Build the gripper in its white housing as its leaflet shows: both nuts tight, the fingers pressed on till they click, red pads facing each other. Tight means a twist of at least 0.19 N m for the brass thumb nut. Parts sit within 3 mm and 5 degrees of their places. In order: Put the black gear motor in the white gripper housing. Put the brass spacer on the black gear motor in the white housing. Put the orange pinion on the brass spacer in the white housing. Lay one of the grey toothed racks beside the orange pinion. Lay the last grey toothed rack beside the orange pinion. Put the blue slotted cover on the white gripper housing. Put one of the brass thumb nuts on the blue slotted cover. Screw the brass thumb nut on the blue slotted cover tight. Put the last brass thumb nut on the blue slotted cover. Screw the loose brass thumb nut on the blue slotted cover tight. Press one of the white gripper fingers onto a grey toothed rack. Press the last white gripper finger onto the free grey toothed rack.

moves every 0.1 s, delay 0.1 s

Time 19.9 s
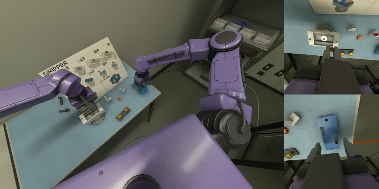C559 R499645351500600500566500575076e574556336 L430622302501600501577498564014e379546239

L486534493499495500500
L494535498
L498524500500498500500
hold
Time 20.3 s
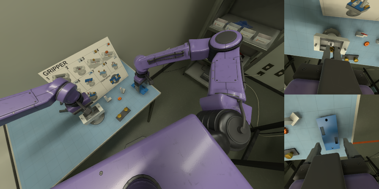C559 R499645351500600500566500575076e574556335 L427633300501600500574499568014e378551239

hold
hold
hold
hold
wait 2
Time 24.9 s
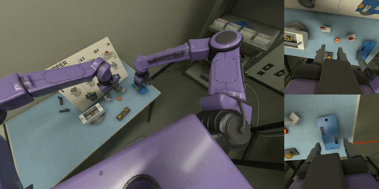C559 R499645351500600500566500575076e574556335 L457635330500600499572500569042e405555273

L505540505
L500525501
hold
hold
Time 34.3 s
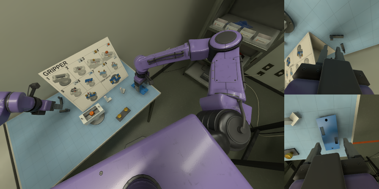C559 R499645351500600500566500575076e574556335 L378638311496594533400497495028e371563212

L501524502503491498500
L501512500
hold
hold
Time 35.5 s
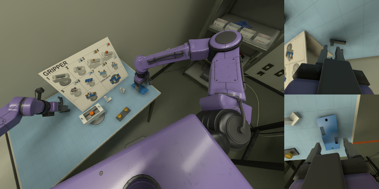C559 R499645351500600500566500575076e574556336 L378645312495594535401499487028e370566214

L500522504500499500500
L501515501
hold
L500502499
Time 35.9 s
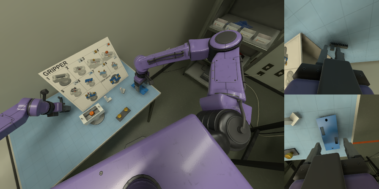C559 R499645351500600500566500575076e574556336 L379651313495594535401500486028e371567217

hold
hold
L500500500500500500472
hold
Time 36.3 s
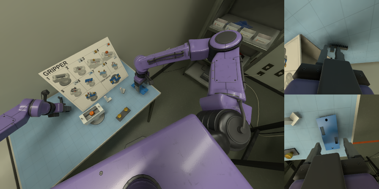C559 R499645351500600500566500575076e574556336 L378651313495594535401500486028e371567217

hold
hold
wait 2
L500490500500499500500
L500479499500498500500
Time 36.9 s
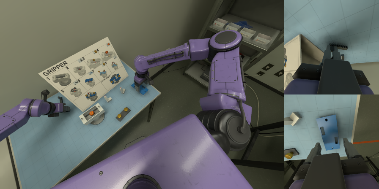C559 R499645351500600500566500575076e574556336 L379651313495594535401500486010e371567217

L500462499500496500500
L501449499500494501500
L506440501501492501500
L514439501501489501500
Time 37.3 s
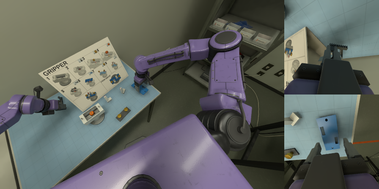C559 R499645351500600500566500575076e574556336 L379637313492593535402499480010e371563213

L530450499502486502500
L546463496502484502500
L558479495502482502500
L564489495503482502500
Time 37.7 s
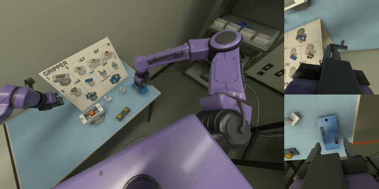C559 R499645351500600500566500575076e574556336 L391623312484592536407498464010e371558214

L565495494503482502500e504488533
L564496493504483502500
L564496493504483502500
L563497494505484502500
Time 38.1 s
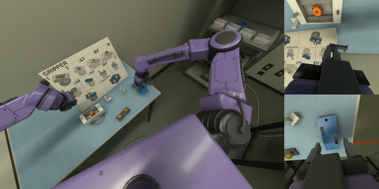C559 R499645351500600500566500575076e574556336 L412621311475590535416497446010e373554226

L555506495505485502500
L543516496504487501500
L526523497503491501500
L512524498502494500500
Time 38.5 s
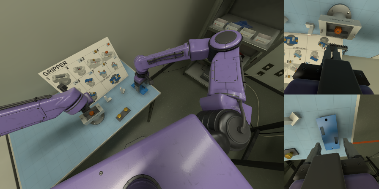C559 R499645351500600500566500575076e574556335 L427624309467588535425499434010e379551242

L503518498
L500510499
hold
hold
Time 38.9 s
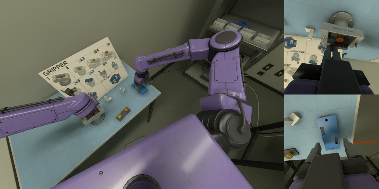C559 R499645351500600500566500575076e574556336 L428629309467588535427499432010e380553245

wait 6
L500500501
L500502501
L500505501
L500507500
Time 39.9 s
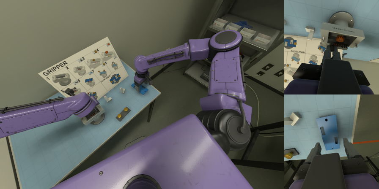C559 R499645351500600500566500575076e574556336 L428630309467588535427499432010e380553245

L500508500
hold
hold
L500501500
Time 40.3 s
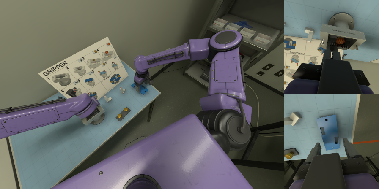C559 R499645351500600500566500575076e574556336 L428632309466588535427499432010e380554246

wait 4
L500503500
L499505500
hold
L499503500
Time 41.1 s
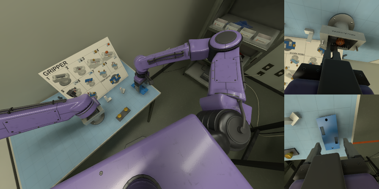C559 R499645351500600500566500575076e574556336 L428633309467588535427499432010e380555246

hold
L500501500500500500514
L500500500500500500513
hold
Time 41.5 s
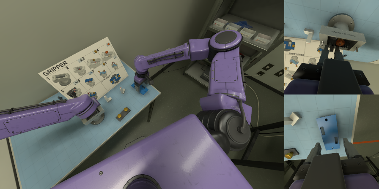C559 R499645351500600500566500575076e574556336 L428633309467588535427499432023e380555246

hold
hold
L500500500
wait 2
L500490500500501500500
L500480500499501500504
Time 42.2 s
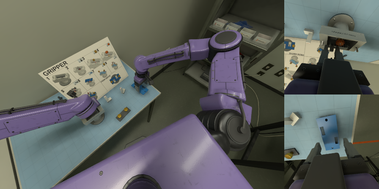C559 R499645351500600500566500575076e574556336 L428633309467588535427499432023e380555246

L495473501495504498500
L490474501490507496500
L482476502486510493500
L477478502483513491500
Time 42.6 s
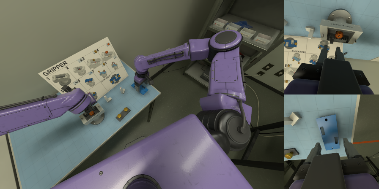C559 R499645351500600500566500575076e574556336 L425624310472591529423496437027e378551240

L469478503481517490500
L463477504481521490500
L454476507482527491500
L446476509483533492500
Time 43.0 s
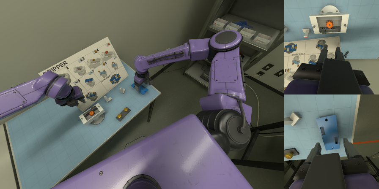C559 R499645351500600500566500575076e574556336 L414617311487598513410494456027e376550233

L438478511486538493500
L434480511489541495500
L431485512493543496500
L431490513495545498500
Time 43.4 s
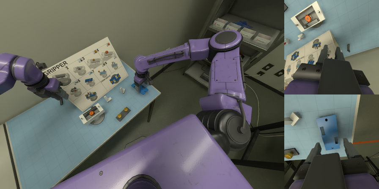C559 R499645351500600500566500575076e574556336 L394610314498600503400498499027e376548230

L431499517497544498500
L433508523499541499500
L438519529499536499500
L444529534500531499500
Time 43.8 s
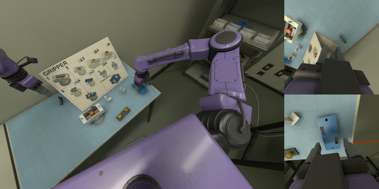C559 R499645351500600500566500575076e574556336 L372611320501600500410501544027e378549237

L454543535500530500500
L464554534501531501500
L478563527501535502500
L488566519502537503500
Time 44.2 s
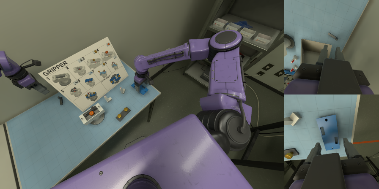C559 R499645351500600500566500575076e574556336 L358626330502600500431502572027e383559253

L496559510502530503500
L499546505502519502500
L500528502
L501513501500503501500
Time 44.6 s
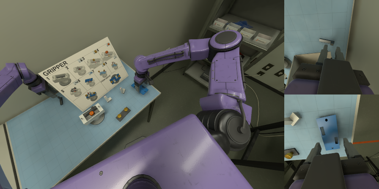C559 R499645351500600500566500575076e574556336 L357643332501600501452500588027e386568258

L501504501500501501500
L501501500
hold
hold
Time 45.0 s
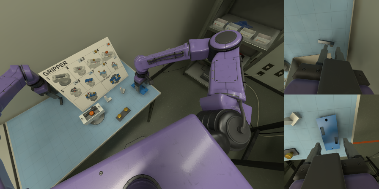C559 R499645351500600500566500575076e574556336 L357644333500600501453499588027e386568258

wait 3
L500508500
L499517500500499500500
L499522500
L499521501
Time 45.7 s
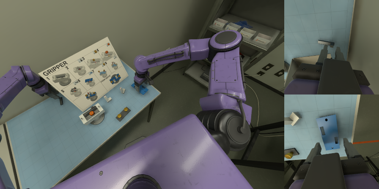C559 R499645351500600500566500575076e574556336 L356647333500600501452500588027e387571259

L500514500
hold
hold
hold
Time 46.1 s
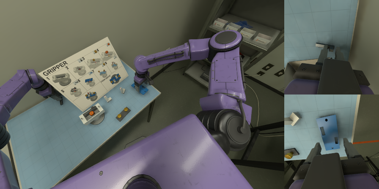C559 R499645351500600500566500575076e574556336 L357651333500600501452499588027e387573259

hold
L500500500500500500472
hold
hold
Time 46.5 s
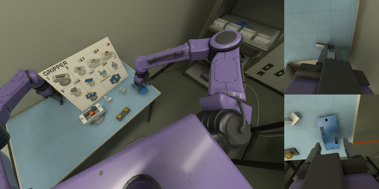C559 R499645351500600500566500575076e574556336 L357651333500600501452499588011e387573259

hold
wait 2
L499488500500498500500
L499475500500496500500
L498456499500492500500
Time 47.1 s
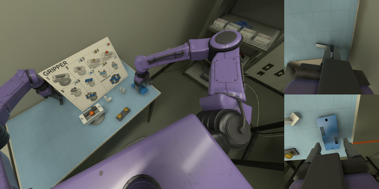C559 R499645351500600500566500575076e574556335 L356649333500600501451499587010e387571259

L500443498500488500500
L503434495500484500500
L509433490500480500500
L519438479500474500500
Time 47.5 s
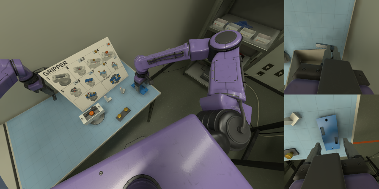C559 R499645351500600500566500575076e574556336 L357629332499600501438499578010e384560254

L528447468500470499500
L537460457499466499500
L542473449499465499500e480484442
L547484447499465499500
